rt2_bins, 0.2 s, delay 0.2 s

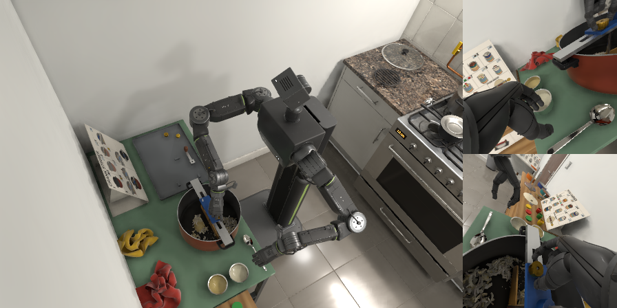R 459 125 176, 0 0 -100, 52 86 0, 14, tips 0 21 105, 25 58 105, 5 37 59, -8 34 53, -18 34 47. L 371 357 123, 0 -24 -97, -100 0 0, 35, tips 13 -15 105, 18 -63 105, 3 -63 105, -10 -64 102, -24 -66 92. Base. Camera 820 720 1620, -33 -49 -81, -88 48 6

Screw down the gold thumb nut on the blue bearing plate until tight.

0 128 128 128 128 128 128 255 133 133 127 125 123 126 128 128 128 128 128 128 128 128 128 128 128 128 128 128 128 142 128 128 128 128 128 128 128 128 128 128 128 128 128 128 128 128 128 128
